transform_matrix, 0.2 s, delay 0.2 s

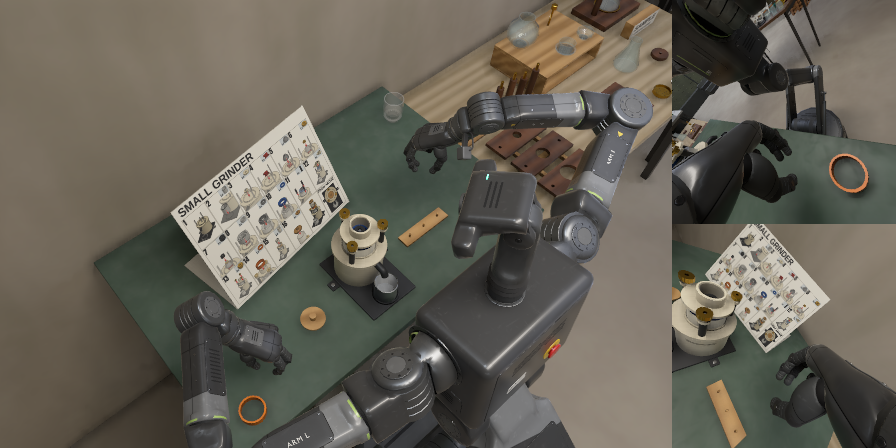R 407 -219 1002, 0 0 -100, 87 50 0, 26, tips 15 26 124, 24 67 125, 6 67 125, -10 40 66, -22 39 60. L 294 347 900, 0 0 -100, 71 71 -1, 26, tips 15 -26 124, 24 -68 125, 6 -68 125, -10 -40 66, -22 -39 59. Base. Camera -160 529 2078, 44 -37 -82, -65 -76 -1
right matrix: -0.500 0.866 0.000 0.407 0.866 0.500 0.004 -0.219 0.004 0.003 -1.000 1.002; gripper: 0.026; thumb: 0.015 0.026 0.124; index: 0.024 0.067 0.125; middle: 0.006 0.067 0.125; ring: -0.010 0.040 0.066; little: -0.022 0.039 0.060
left matrix: -0.707 0.707 -0.003 0.294 0.707 0.707 -0.005 0.347 -0.002 -0.005 -1.000 0.900; gripper: 0.026; thumb: 0.015 -0.026 0.124; index: 0.024 -0.068 0.125; middle: 0.006 -0.068 0.125; ring: -0.010 -0.040 0.066; little: -0.022 -0.039 0.059
base: 0.000 0.000 0.000

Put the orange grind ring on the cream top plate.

right matrix: -0.500 0.866 0.001 0.407 0.866 0.500 0.004 -0.218 0.003 0.002 -1.000 1.003; little: -0.021 0.040 0.059
left matrix: -0.631 0.776 -0.004 0.264 0.776 0.631 0.002 0.413 0.004 -0.002 -1.000 0.859; gripper: 0.027; thumb: 0.014 -0.026 0.124; little: -0.021 -0.039 0.059
